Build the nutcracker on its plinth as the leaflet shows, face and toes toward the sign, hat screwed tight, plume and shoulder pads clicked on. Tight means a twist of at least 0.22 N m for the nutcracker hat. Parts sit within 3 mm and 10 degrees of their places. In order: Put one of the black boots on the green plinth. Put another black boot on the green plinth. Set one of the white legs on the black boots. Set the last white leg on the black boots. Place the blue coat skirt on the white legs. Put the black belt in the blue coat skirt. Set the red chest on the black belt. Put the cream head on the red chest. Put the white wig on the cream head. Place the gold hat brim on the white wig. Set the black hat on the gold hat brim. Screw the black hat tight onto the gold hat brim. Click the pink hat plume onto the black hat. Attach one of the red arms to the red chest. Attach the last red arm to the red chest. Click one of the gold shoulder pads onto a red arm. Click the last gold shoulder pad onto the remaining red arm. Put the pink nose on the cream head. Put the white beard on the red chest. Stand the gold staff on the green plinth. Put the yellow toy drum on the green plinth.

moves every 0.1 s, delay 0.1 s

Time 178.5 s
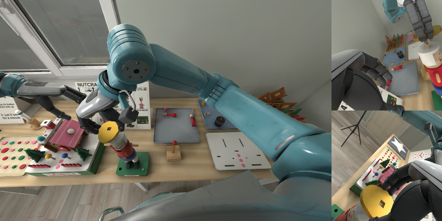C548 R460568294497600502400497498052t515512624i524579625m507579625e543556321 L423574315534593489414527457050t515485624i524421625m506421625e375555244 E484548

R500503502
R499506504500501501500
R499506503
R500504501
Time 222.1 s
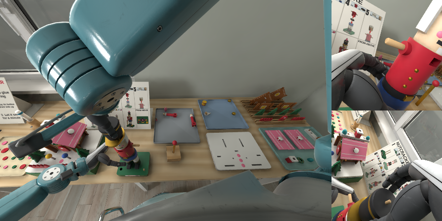C548 R461565295500600500429500571063t515507624i524586625m506586625e541482295 L459619296594535501500502400070t515496624i524411626m507411626e380581212 E484548

R501500501500454500500e529536540
R499500500499457501500e523554545 L500500500t500496500i500503500m500504500
R499500500500457501500 Lt500490500i500509500m500509500
R501501502500457500500 Lt500488500i500511500m500512500
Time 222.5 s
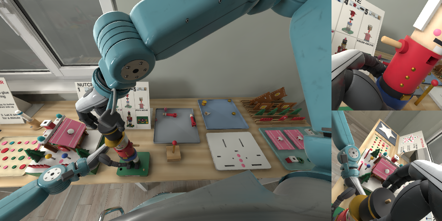C548 R461565295500600500401500512063t515508624i524586625m506586625e553498312 L460619296594535501500502400069t515495624i524411626m507412626e380581212 E484548

R501500501500456500500 Lt500489500i500511500m500511500
R500500500500453500500 Lt500497500i499501500m500503499
R499501500500450500500 Lt501487498i499504499m499506498
R499501500500448500500 Lt502477496i499509499m499510497
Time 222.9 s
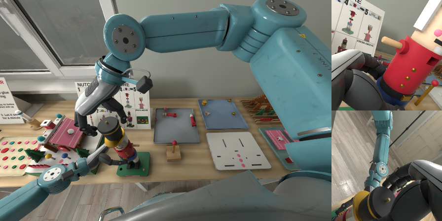C548 R461565295500600499410500457063t515508624i524586625m506586625e551520322 L459619296594535501500502400051t515487625i524421626m507421626e380581212 E484548

R499501500501447500500e455519493 Lt502475495i499512498m499512497
R499500499501446500500e451507486 Lt501474494i499514498m500515496
R500500499501458500500t500505500i500494500m500494500e461498486 Lt501474494i499515498
R500500499501479500500t500511500i500488500m500489500 Li499514498
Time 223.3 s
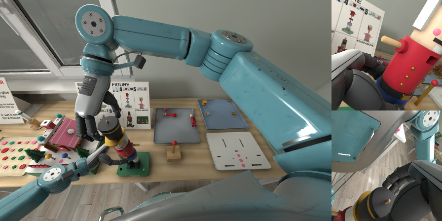C548 R461565295500600499465499406063t515508624i524586625m506586625e533530319 L460619296594535501500502400048t515484624i524421625m506421625e380581212 E484548

Rt500512500i500488500m500488500
Rt500503500i500499500m500499500
Rt500510499i499498500m500499499
Rt501521496i499493498m500494497
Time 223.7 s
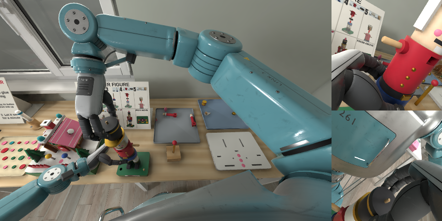C548 R461565294500600499493499400048t515514625i524577625m506577626e528529317 L460619296594535501500502400048t515484624i524422625m507421625e380581212 E484548

Rt502525495i499488498m500490497
Rt502522495 Lt502475495i499513498m499514497
Rt502525494i498484498m500486497
hold
R500500501500512500500 Lt502476495i499512498m499513497
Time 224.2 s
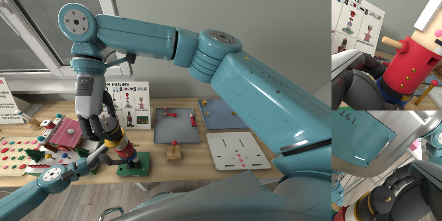C548 R461565294500600499493499400046t515517624i524578625m506578625e528529317 L460619296594535501500502400048t515485624i524422625m507422625e380581212 E484548

R500500501500533500500e530494511 Lt502477495
R500500501500548500500 Li499511498
R501500500500553500500e546479508
R500500500500553500500
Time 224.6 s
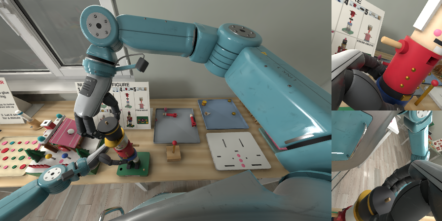C548 R461566295500600500445500416046t515516624i524577625m506577625e539527321 L459619296594535501500502400048t515485624i524422625m506422625e380581212 E484548

R500500500500552500500
R500500499500549500500t503524494i499486497m500488497e522451485 Lt502478495i499512498m500513497
R500500499500545501500t502522496i499487498m500489498 Lt501479496i499511499m500512498
R500500499500542501500t502520496i499488498m500491498e499441467 Lt501480497i499510499m500511498
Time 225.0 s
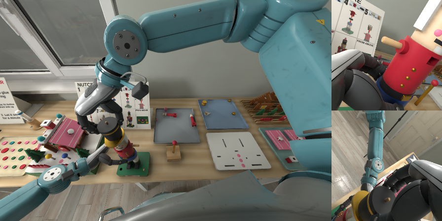C548 R461566295500600500403500476042t515518624i524576625m506575625e553511319 L459619296594535501500502400045t515483624i524423625m506423625e380581212 E484548

R500500499500541500500t502519496i499490498m500491498 Lt501481497
R500500500500541500500t503518497m500492499e481450455 Lt501481497i499510499
R500500500500543500500i499491498e477464461 Lt502481497i499509499m500510498
R500500500500548500500t503520496i498490498m500492498e471479469 Lm500511497
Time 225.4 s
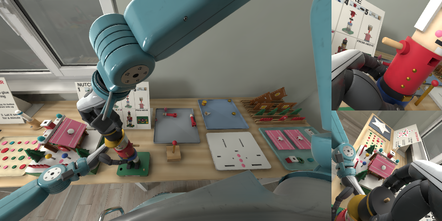C548 R461565295500600500406500535045t515516624i525576625m506576625e549487303 L459619296594535501500502400047t515485625i524422626m506423626e380581212 E484548

R500500500500546500500t503522496i498489499m500491498e471490479 Lt502479496i498510498
R499500499500528501500t503523495i498488498m500490497 Li498511498
Rt503525495i498486498m500489497 Lt501477496m500512497
Lt502475495i499513498m500513497
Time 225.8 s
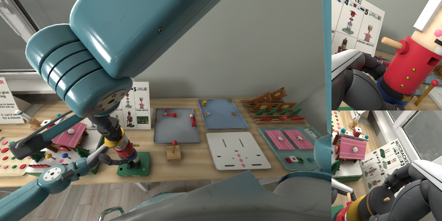C548 R461566295499600501436499576046t515515624i524577626m506576625e540482293 L460619296594535501500502400048t515485625i524422626m506422626e380581212 E484548

Lm500514497
R500500500t502517498i499491499m500493499
Rt500504500i500498500m500498500
Rt500499500i500501500m500501500
Rt500499500i500502500m500501500
Rt500499500i500502500m500502500
Rt500498500i500503500m500503500
